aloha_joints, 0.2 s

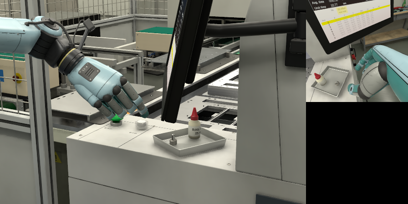R joints -87 -54 66 88 -54 70 144, 449 421 111, 30 58 -75, 89 -46 0, 28, tips 18 24 148, 18 87 149, 8 52 88, -12 48 78, -25 46 71. Camera 1037 -522 442, -48 83 -27, 87 49 -1
[-1.524, -0.938, 1.158, 1.536, -0.946, 1.229, 2.513, 0.24, 0.018, 0.024, 0.148, 0.018, 0.087, 0.149, 0.008, 0.052, 0.088, -0.012, 0.048, 0.078, -0.025, 0.046, 0.071]

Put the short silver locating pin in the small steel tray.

done
